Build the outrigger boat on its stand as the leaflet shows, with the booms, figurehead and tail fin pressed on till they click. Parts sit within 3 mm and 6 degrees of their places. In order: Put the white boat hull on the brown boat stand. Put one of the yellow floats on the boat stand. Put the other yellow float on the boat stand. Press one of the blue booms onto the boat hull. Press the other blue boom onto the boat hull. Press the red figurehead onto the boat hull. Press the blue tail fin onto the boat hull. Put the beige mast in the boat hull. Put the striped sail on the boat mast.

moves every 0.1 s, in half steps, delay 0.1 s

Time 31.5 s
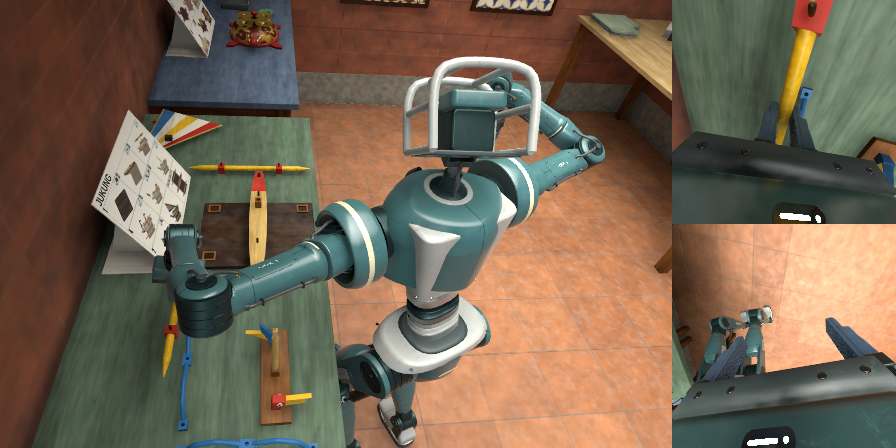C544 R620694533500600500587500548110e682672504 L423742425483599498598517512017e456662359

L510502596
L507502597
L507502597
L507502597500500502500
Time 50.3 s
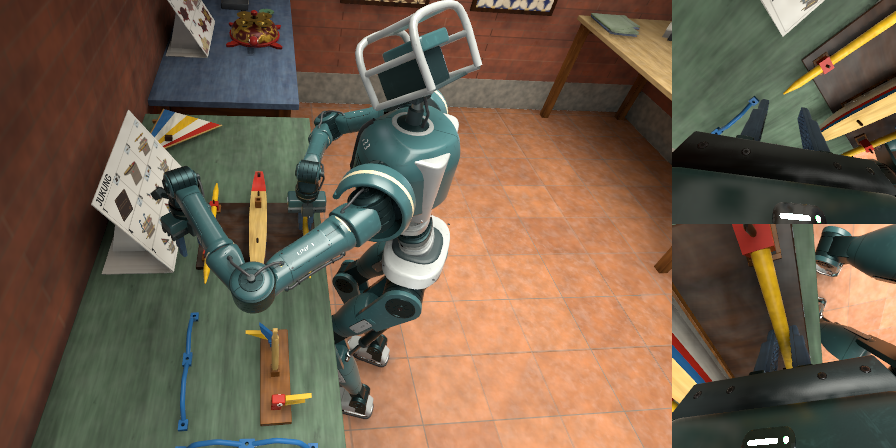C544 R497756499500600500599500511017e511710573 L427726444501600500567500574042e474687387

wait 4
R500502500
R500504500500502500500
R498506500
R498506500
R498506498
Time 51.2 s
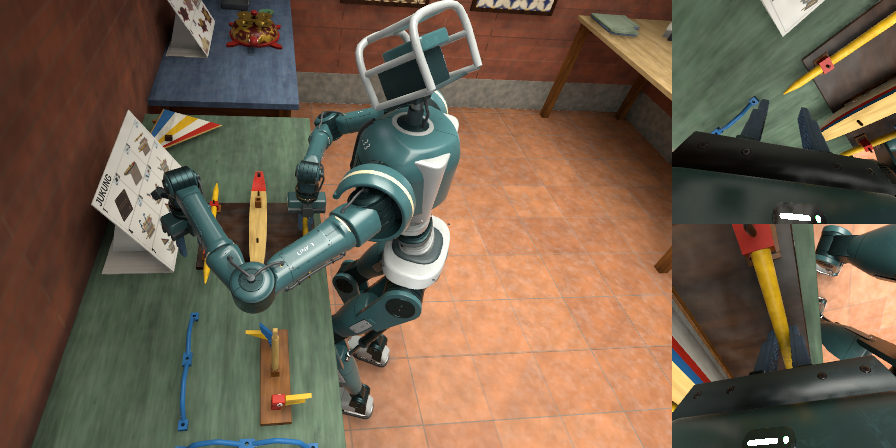C544 R496756499499600500599501510017e512711573 L427726444501600500567500574042e474687387

R500504498
hold
hold
R500500500
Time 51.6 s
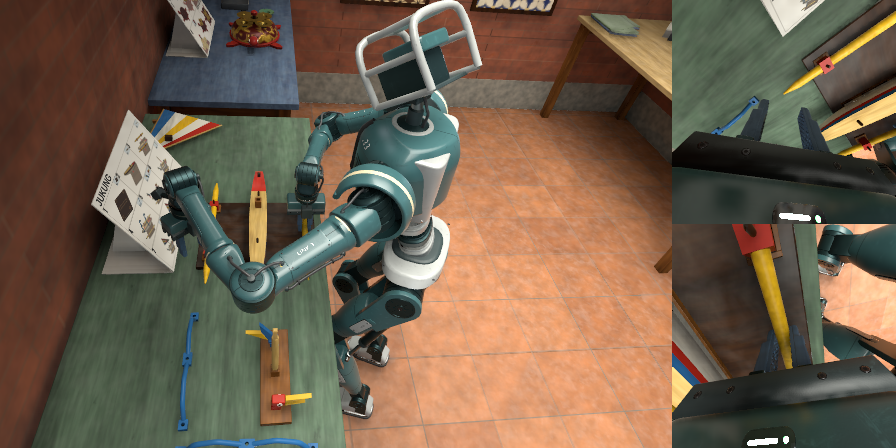C544 R496757499500600500599500510017e512711572 L427726444501600500567500574042e474687387

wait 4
R500502500
R500504500
R500506500
R500508500
R500508500
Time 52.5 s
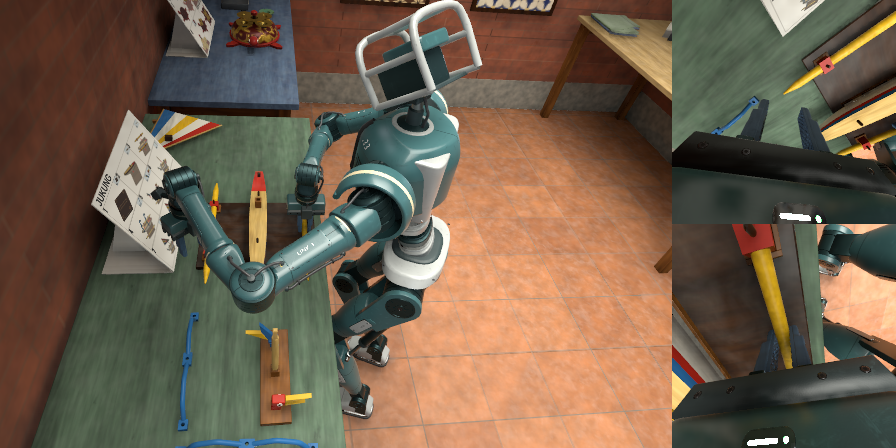C544 R496759499500600500599500510017e512712573 L427726444501600500567500574042e474687387

R500508500
hold
hold
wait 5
R500504502502502500519
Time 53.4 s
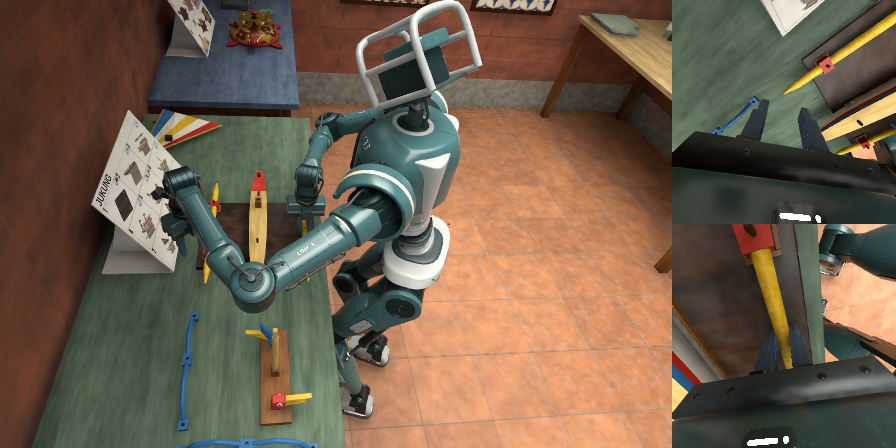C544 R496759499499600500599501510017e512712573 L427726444501600500567500574042e474687387

hold
R500502500500500500500
hold
hold
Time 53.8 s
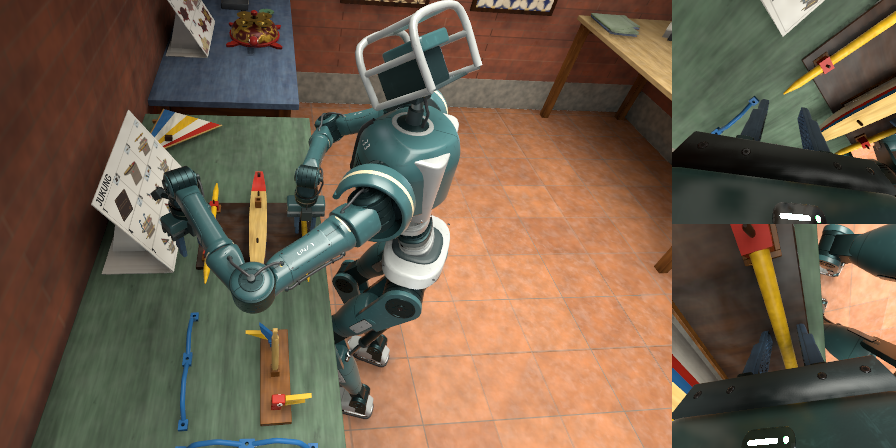C544 R496759499500600500599500510036e512712572 L427726444501600500567500574042e474687387

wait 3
R500478500500500500504
R500452500
R500432498500494500500e472448502
R498426502500488500500e463420510
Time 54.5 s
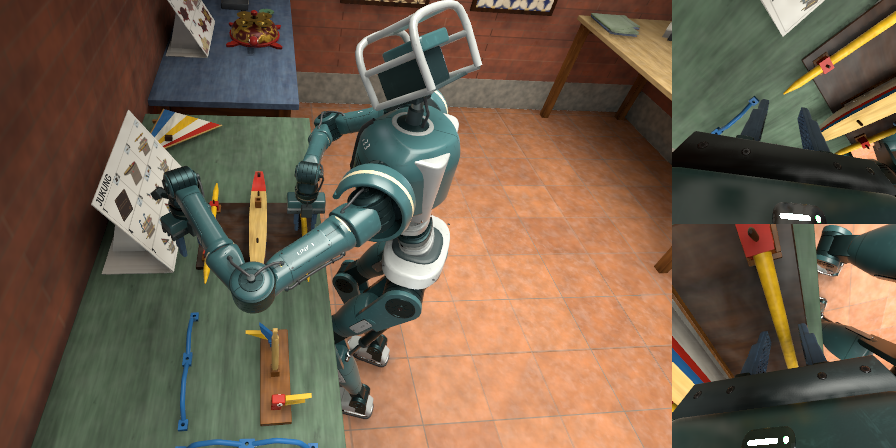C544 R496753499500600500599500510040e509707573 L427726444501600500567500574042e474687387

R496438519500478500500e474418524
R496456538500470498500
R494468557500464498500
R490474570500464500500
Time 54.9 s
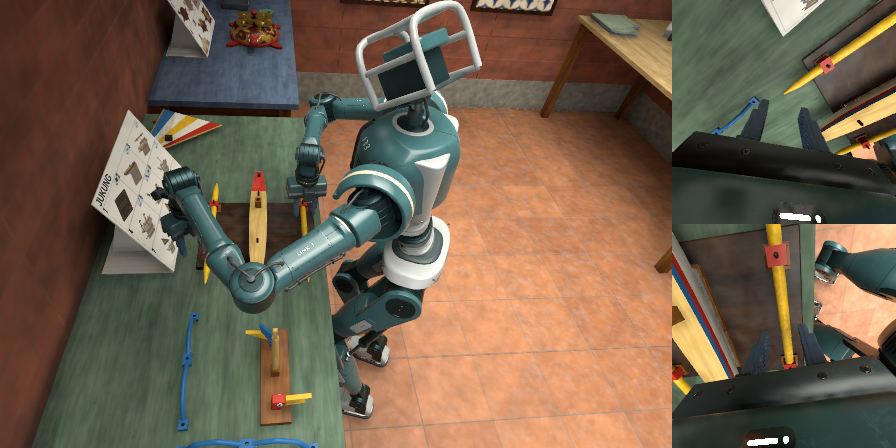C544 R495740506500600500595500531040e508694580 L427726444501600500567500574042e474687387

R487478581500464500500
R484482587502464500500
R484484587502464500500
R485486583500464500500
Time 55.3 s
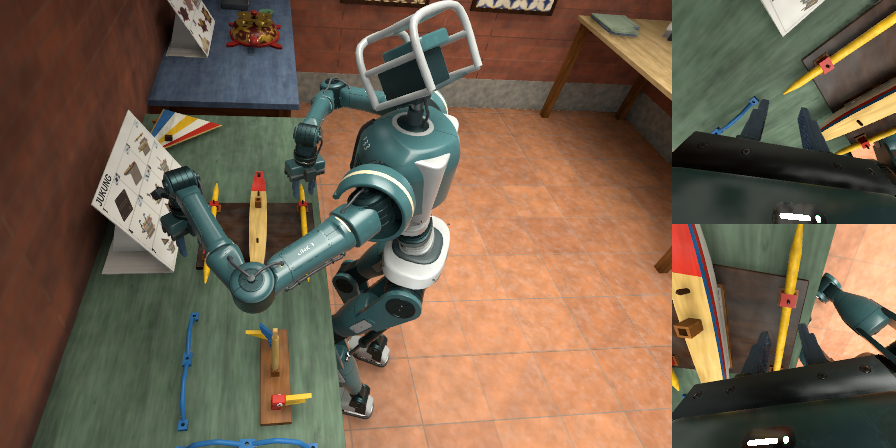C544 R493737521500600500585500552040e517689595 L427726444501600500567500574042e474687387

R488490578500464498500
R489492572502464500500
R488494568502464500500
R488494566500464500500
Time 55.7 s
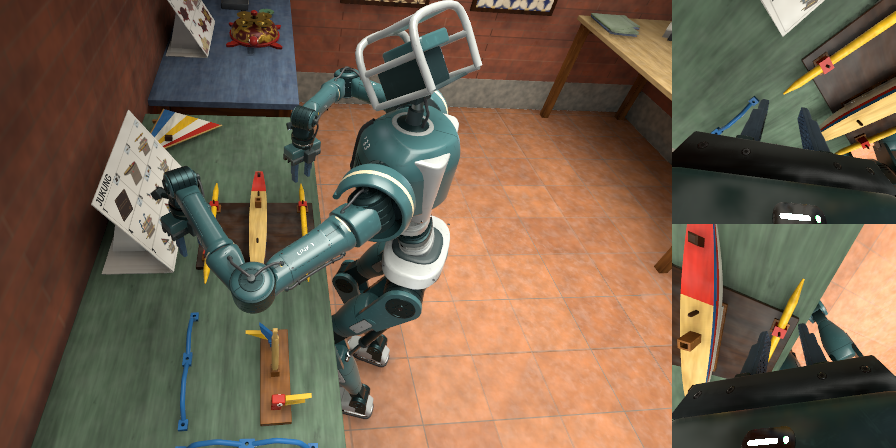C544 R490734537500600500569500572040e527685605 L427726444501600500567500574042e474687387

R488494566500464500500
R488496566500462500500
R488496566502462500500
R488496566502464500500
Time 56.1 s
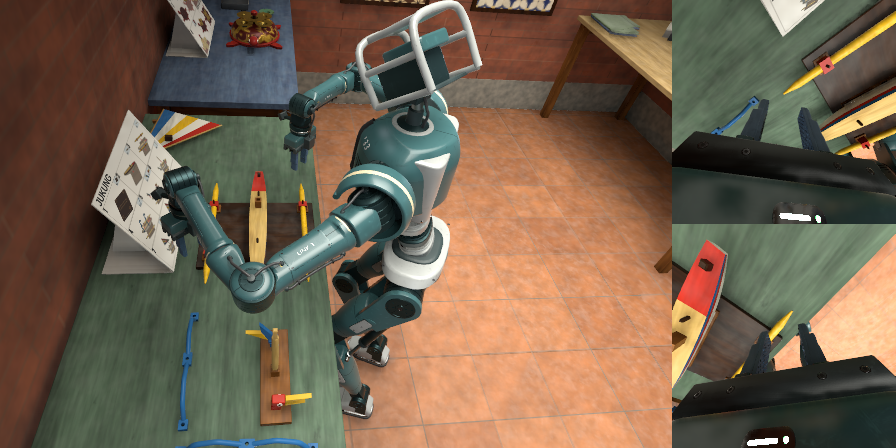C544 R488733551500600499547500588040e536683611 L427726444501600500567500574042e474687387

R487496564500464500500
R485498565500464500500
R485498565500464500500
R485498563500466500500
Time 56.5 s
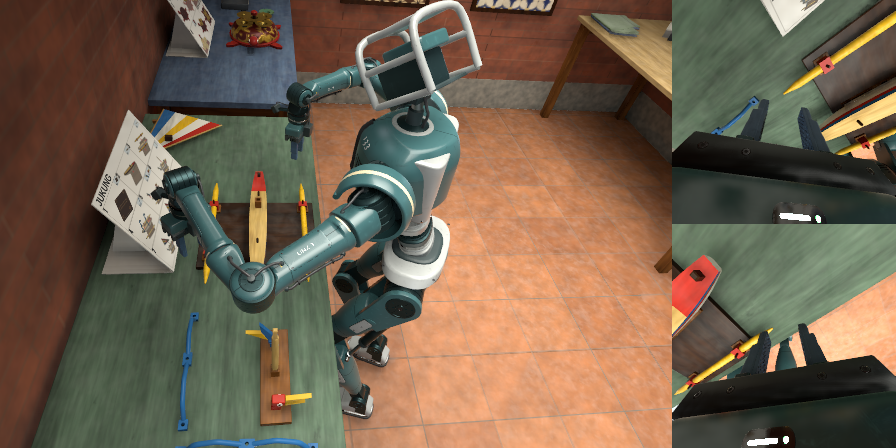C544 R485733567500600500520500598040e543681614 L427726444501600500567500574042e474687387

R489498552500472500500
R493500536502480500500
R498500519502488500500
hold
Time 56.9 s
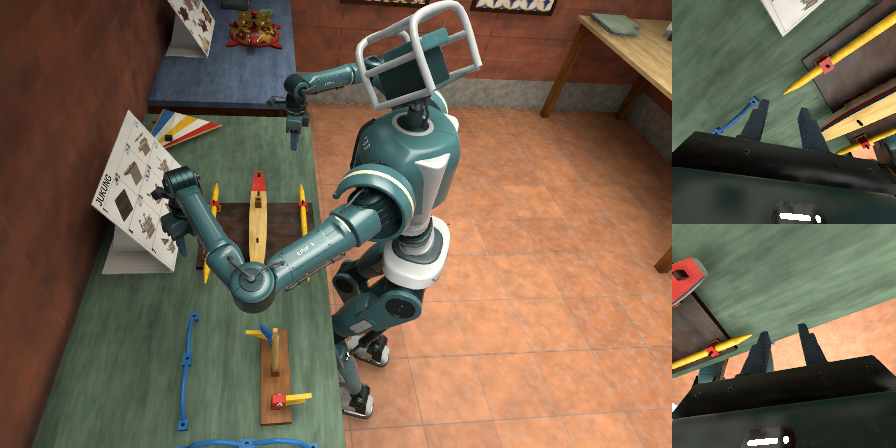C544 R483733575501600500504500600040e546681615 L427726444501600500567500574042e474687387

hold
hold
L503500477500506500500
L506502450500514500500
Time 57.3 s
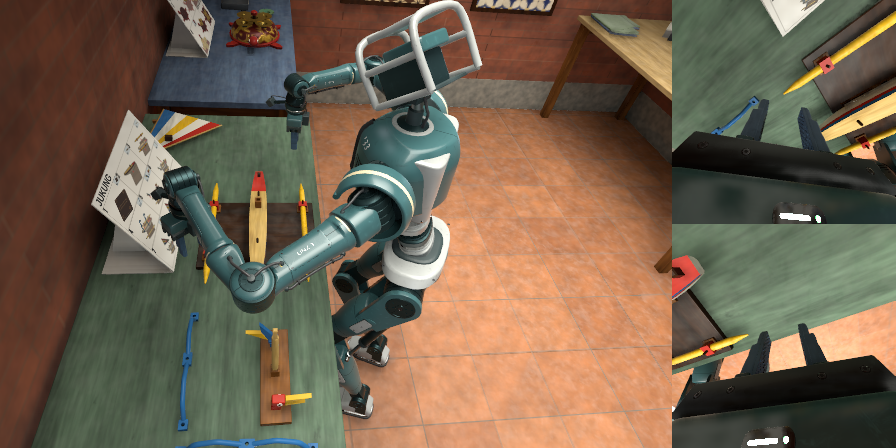C544 R483733575501600500504500600040e546681615 L427726442501600500568500573042e475687386

L507502421500522500500
L508504404500530500500
L510506396502532500500
L514510395502534500503
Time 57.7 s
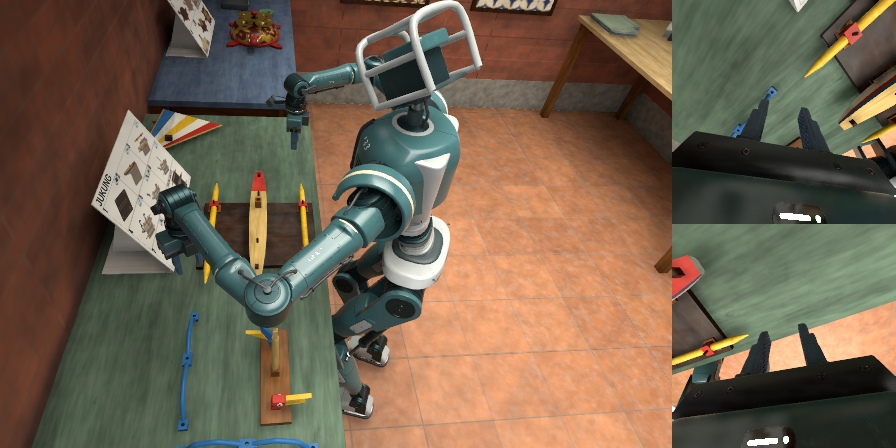C544 R483732575501600500504500600040e546681615 L429727424500600500581499559042e486683374

L514514395500534500500
L513520397500536500496
L511526399500536500500
L510536404500534500496
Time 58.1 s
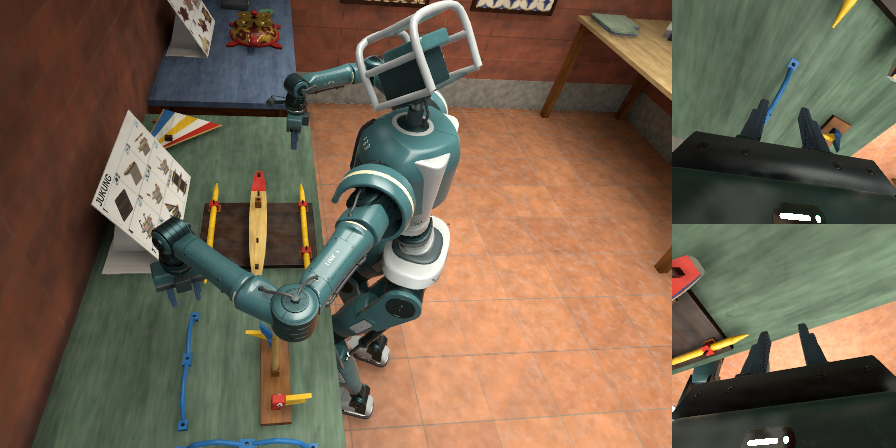C544 R483732575501600500504500600040e546681615 L432731402501600501593499536039e498676366

L507552410500530500500
L508564423500528500500
L506558441498522500500
L506542462498514500500
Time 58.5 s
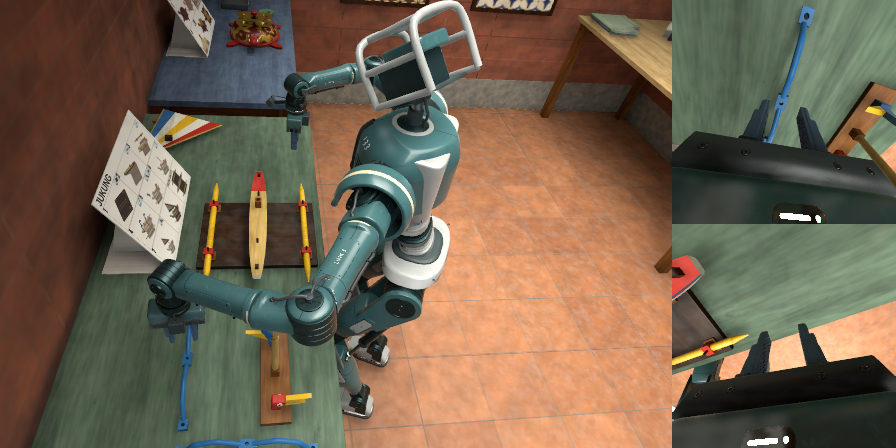C544 R483732575501600500504500600040e546681615 L433743386501600501599499517039e504673363

L504522481
L501508494500502500500
hold
hold
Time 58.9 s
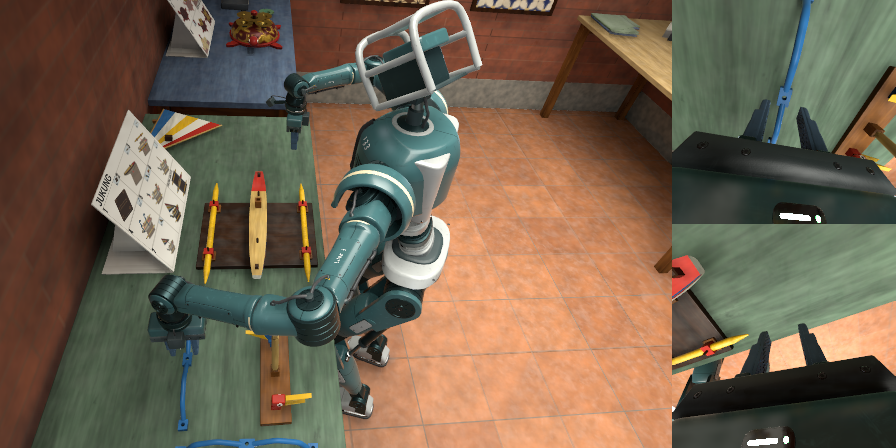C544 R483732575501600500504500600040e546681615 L434746384501600500599499514039e504673363

L500500502
hold
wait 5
L500510500500500500503
L500522502500500500495
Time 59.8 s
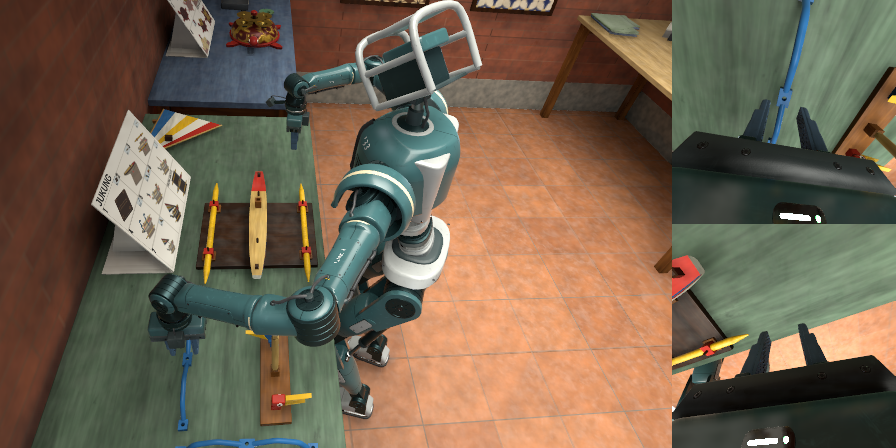C544 R483732575501600500504500600040e546681615 L434746384501600500599499514042e504673363

L501538504
L501546504
L500540502
L500526500
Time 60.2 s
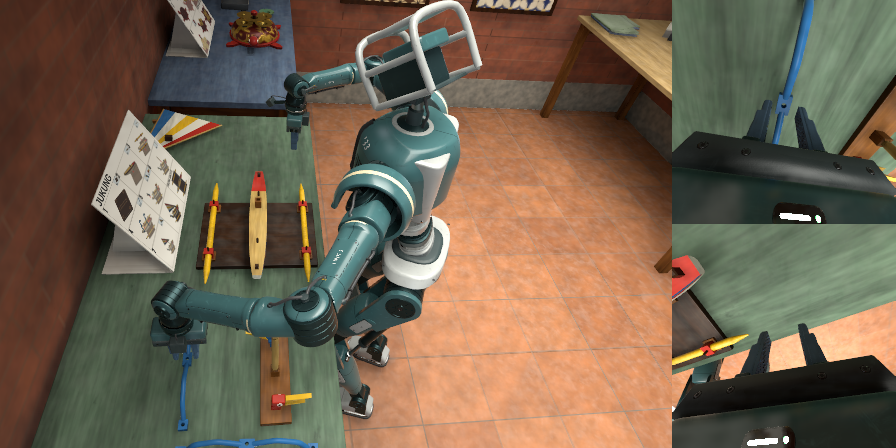C544 R483732575501600500504500600040e546681615 L434754384501600500599499514034e502675364

L500512500
hold
hold
L500500500
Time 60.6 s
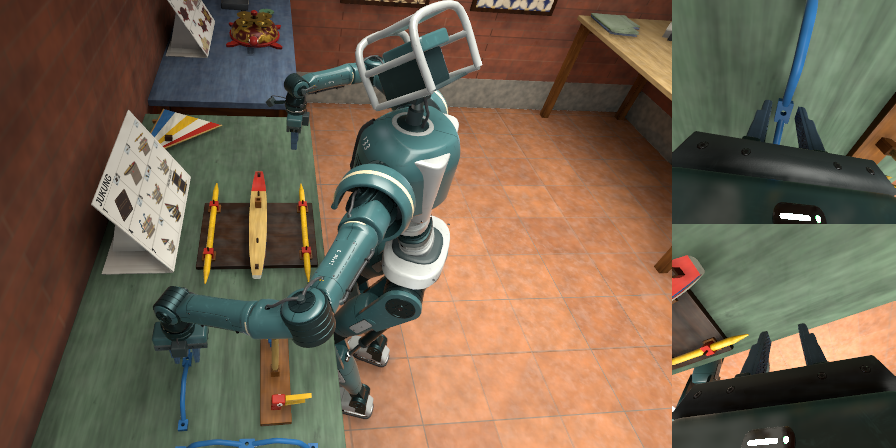C544 R483732575501600500504500600040e546681615 L434756384501600500599499514034e502676364

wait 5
L500502498500500500496
L500502498500500500466
hold
hold
hold
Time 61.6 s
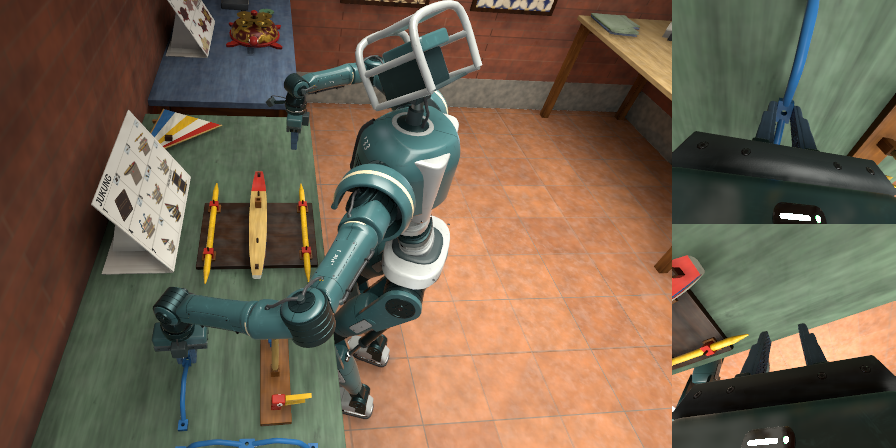C544 R483732575501600500504500600040e546681615 L434756384501600500599499514019e502676364

hold
hold
L502478500
L502452500500502500500
R500500500 L503424503500506502500
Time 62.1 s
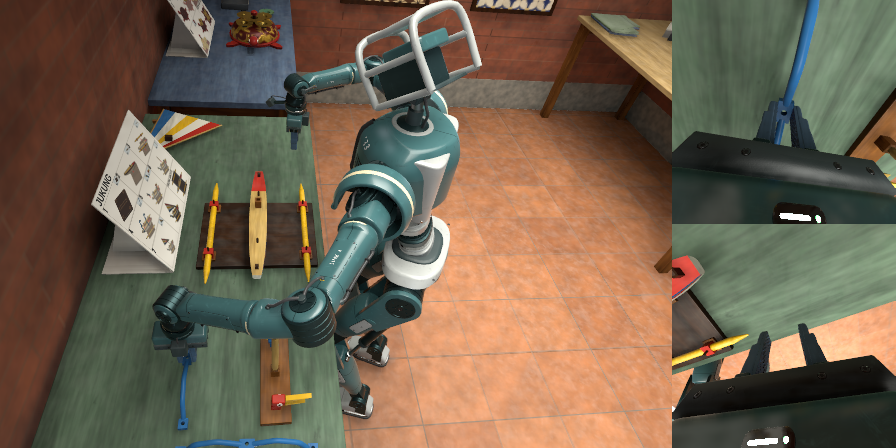C544 R483732575501600500504500600040e546681615 L434752384501600500599499514019e503674363

L504416511500512500500
L507426521500522500500
L505446534500532500500
L506458548500538500500
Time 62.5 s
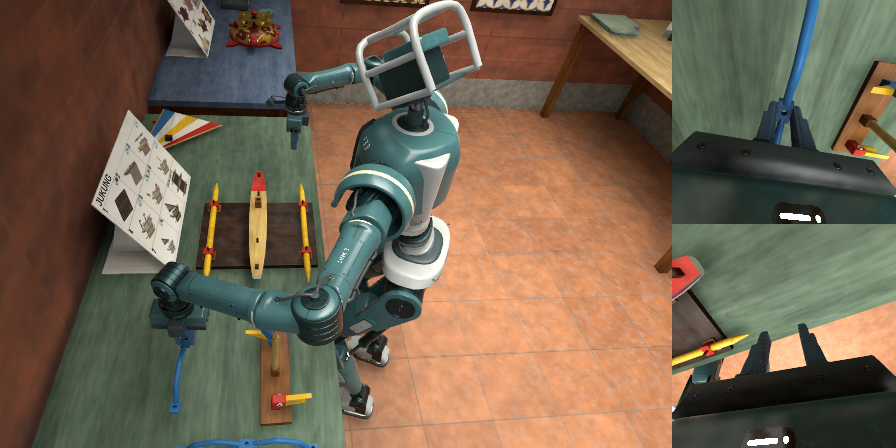C544 R483733575501600500504500600040e546681615 L435736390500600500600500495019e506671362

L507466562500538500500
L509472572500538498500
L510480576500538498500
L510486576500538500500
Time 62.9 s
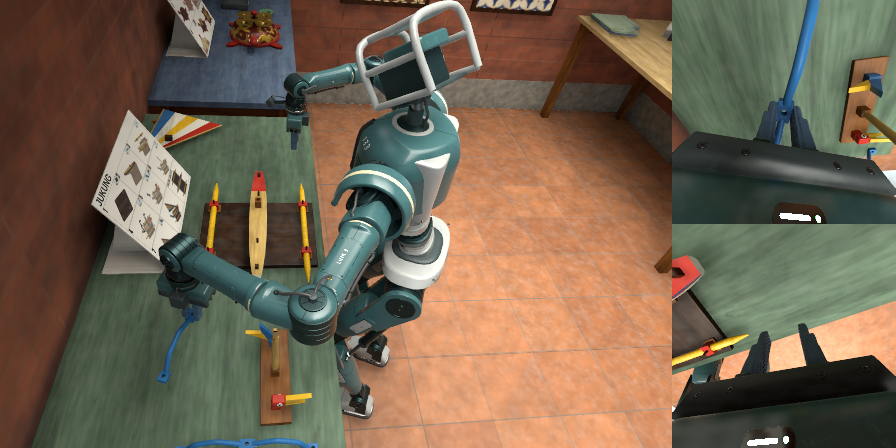C544 R483733575501600500504500600040e546681615 L437730403500600500596500471019e502673364

L514492573500538500500
L516494572500538500500
L518496574500538500500e470514515
L523496577500538500500
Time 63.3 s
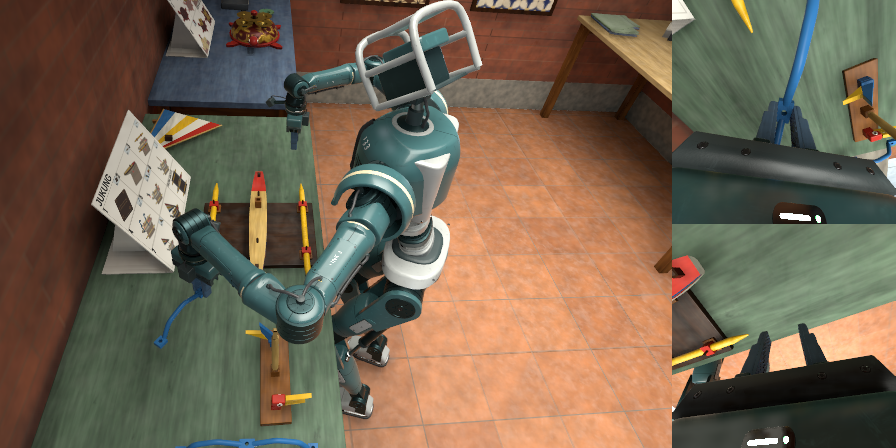C544 R483732575501600500504500600040e546680615 L441729420500600499582500443019e496677367

L525496578502538500500
L526498582502538498500
L524498585500536498500
L523498587500538500500
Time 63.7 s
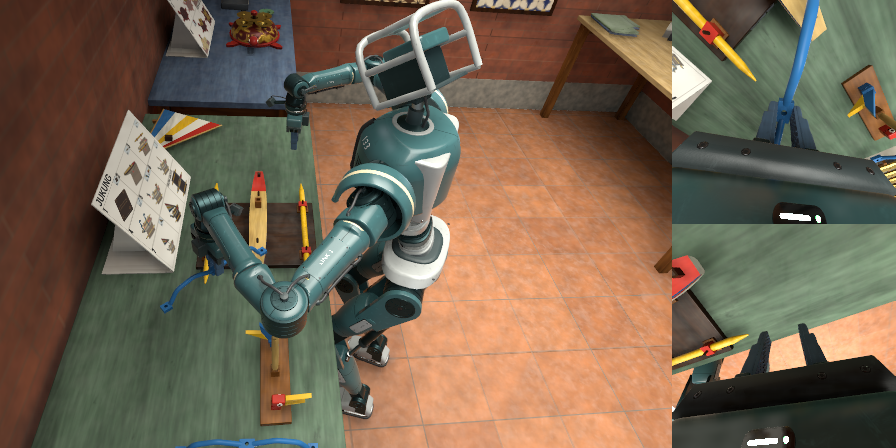C544 R483733575501600500504500600040e546680615 L446728435500600499566499425019e488682373

L523500589500536500500
L524500593500532500500
L525500599500528500500
L526500601500524500500e442522574
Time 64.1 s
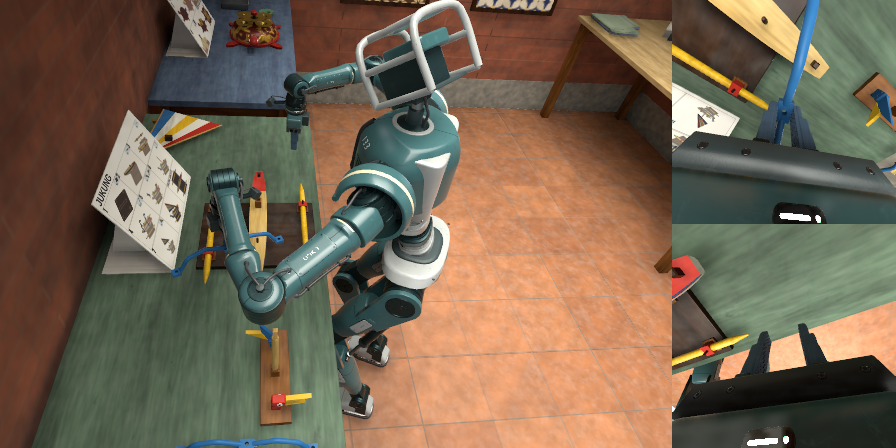C544 R483732575501600500504500600040e546680615 L451728455500600499546499411019e476689385

L526502601502522500500e445508577
L524502603502522500500e446498583
L522504604502522500500e451490586
L520504602500522500500e456486591
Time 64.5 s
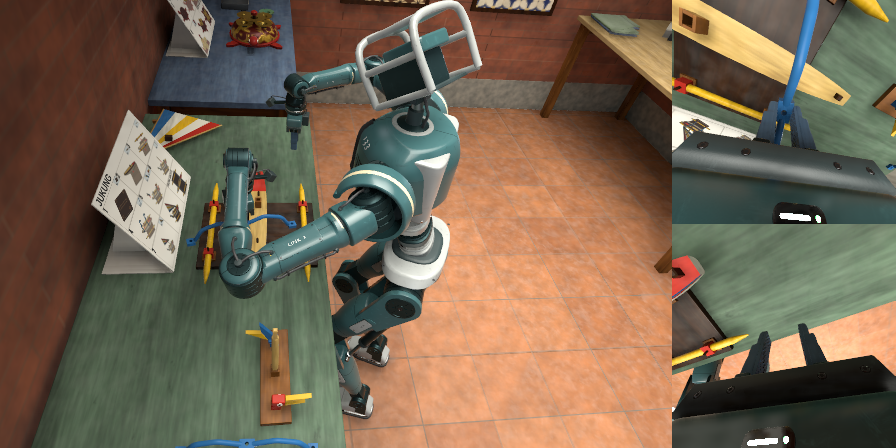C544 R483732575501600500504500600040e546680615 L457729476500600499531499405019e465689403

L518504603500522500500
L514504603500520500500
L510504602502516500500e474484600
L508506603502510502500
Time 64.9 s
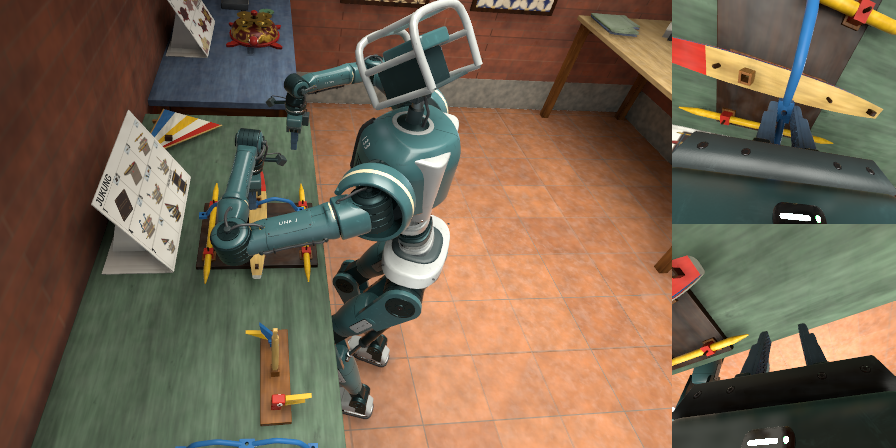C544 R483733575501600500504500600040e546680615 L460730498500600499517499401019e458688424

L505510601502506502500
L503522598500504500500
L501534588500504500500
L500542559
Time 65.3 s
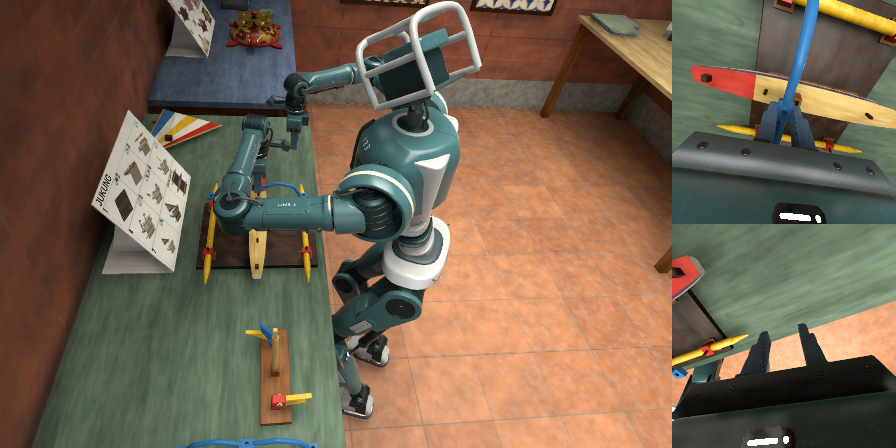C544 R483732575501600500504500600040e546681615 L461734518500600498513498401019e458688443

L500542529
L497526507
L498510502
L500500500
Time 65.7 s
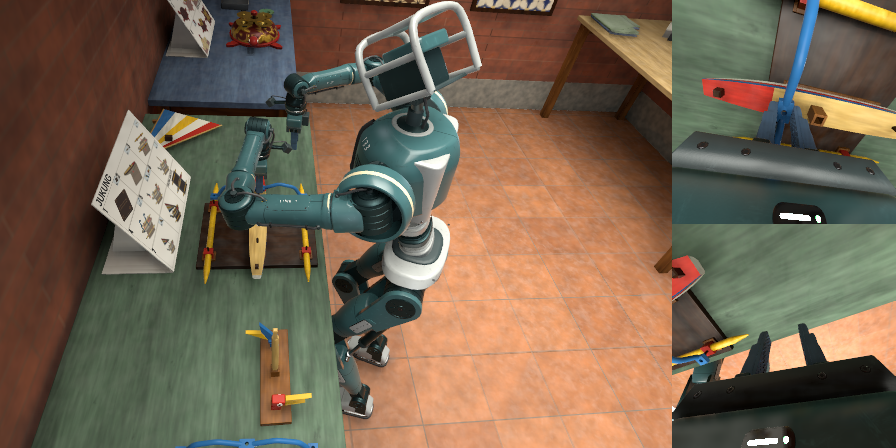C544 R483732575501600500504500600040e546681615 L461740522500600499513499401019e459690447

L500500500500502500500
L500500498
hold
hold
hold
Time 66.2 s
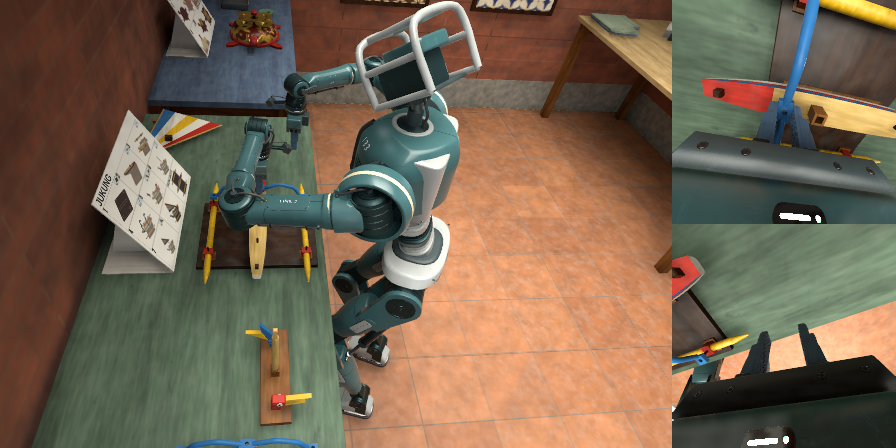C544 R483733575501600500504500600040e546681615 L461740522500600499512499401019e459690446

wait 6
L498502498
L496504499
L495506497
L498506498
L500508500
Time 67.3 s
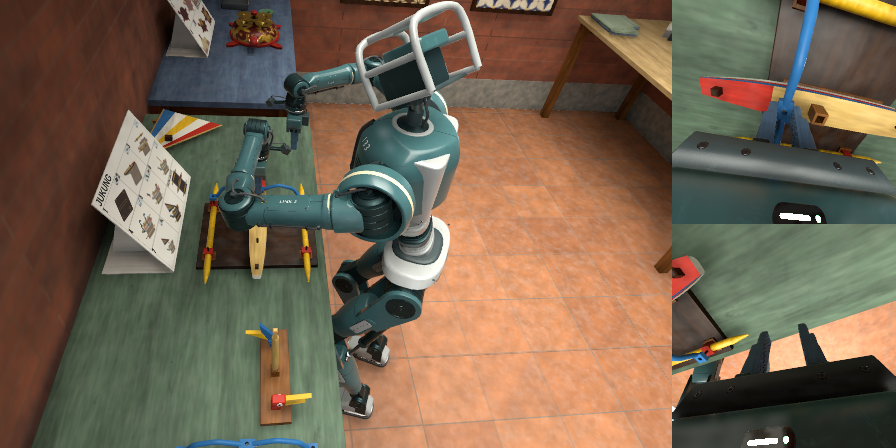C544 R483733575501600500504500600040e546681615 L460741521500600499512499401019e459691446

L500508500
L500508500
hold
L500504500
